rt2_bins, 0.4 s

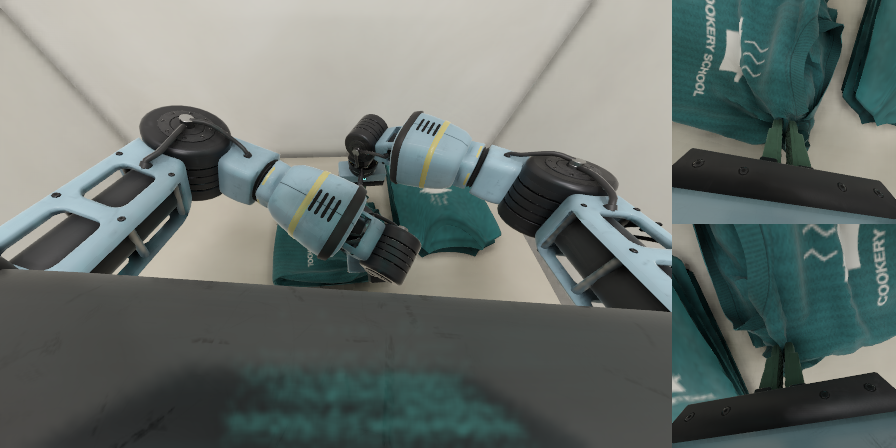R 556 -30 873, 10 1 -99, -14 99 0, 5. L 354 -58 875, 34 4 -94, 13 -99 1, 7. Base. Camera 140 5 1374, 53 4 -85, 7 -100 0

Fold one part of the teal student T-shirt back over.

0 128 134 135 130 128 126 255 127 134 133 129 129 128 241 128 128 128
